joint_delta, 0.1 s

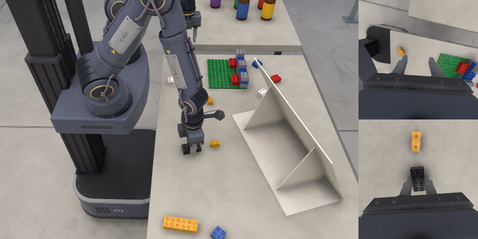R joints -21 39 -43 125 19 19 133, 351 -274 19, 0 0 -100, 27 -96 0, 30. L joints 16 15 16 130 -38 41 -54, 327 235 107, 0 0 -100, 99 12 0, 55. Torso joints 455. Base. Camera 328 -894 851, -2 67 -75, 100 3 0

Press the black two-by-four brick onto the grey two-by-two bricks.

R490494492501493509499470 B500500500
